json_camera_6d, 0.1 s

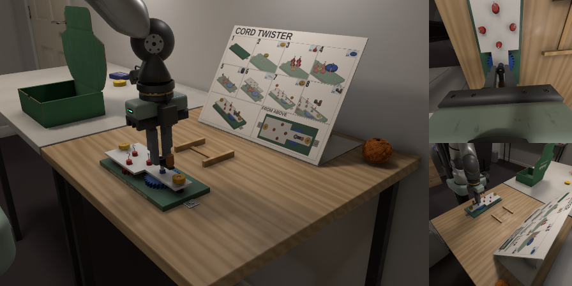R -106 27 774, 1 92 38, 77 -25 59, 17. Camera 383, -2 -92 -38
{"arm": {"position": [-0.106, 0.027, 0.774], "rotation": [-0.642, -0.287, 0.711, 0.767, -0.254, 0.590], "gripper": 0.017}}

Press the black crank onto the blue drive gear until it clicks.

{"arm": {"position": [-0.106, 0.030, 0.777], "rotation": [-0.642, -0.286, 0.711, 0.766, -0.254, 0.590], "gripper": 0.000}}
